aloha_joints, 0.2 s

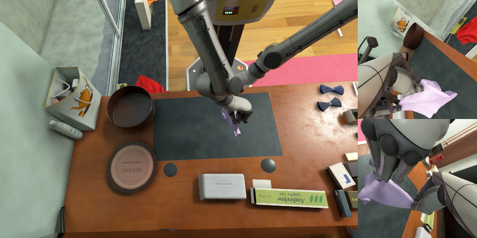R joints 128 38 -142 98 -135 -19 -134, 628 -72 140, 37 4 -93, -2 100 4, 0, tips 17 42 135, 18 57 136, 7 48 68, -11 47 60. L joints 122 34 -118 109 -118 10 -148, 521 -78 127, 37 -3 -93, 1 100 -2, 0, tips 17 -40 136, 18 -56 136, 7 -49 67, -11 -47 60. Torso joints 608. Camera 882 -266 856, -36 -5 -93, 3 100 -7
[2.121, 0.599, -2.062, 1.910, -2.057, 0.171, -2.577, 0.00, 0.017, -0.040, 0.136, 0.018, -0.056, 0.136, 0.007, -0.049, 0.067, -0.011, -0.047, 0.060, 2.231, 0.668, -2.482, 1.719, -2.359, -0.328, -2.346, 0.00, 0.017, 0.042, 0.135, 0.018, 0.057, 0.136, 0.007, 0.048, 0.068, -0.011, 0.047, 0.060, 0.608]

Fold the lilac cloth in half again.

[2.145, 0.542, -2.079, 1.857, -2.025, 0.143, -2.568, 0.00, 0.020, -0.065, 0.126, 0.022, -0.033, 0.126, 0.007, -0.049, 0.067, -0.011, -0.047, 0.060, 2.216, 0.691, -2.501, 1.701, -2.383, -0.353, -2.352, 0.00, 0.023, 0.087, 0.109, 0.027, 0.013, 0.109, 0.007, 0.048, 0.068, -0.011, 0.047, 0.060, 0.608]
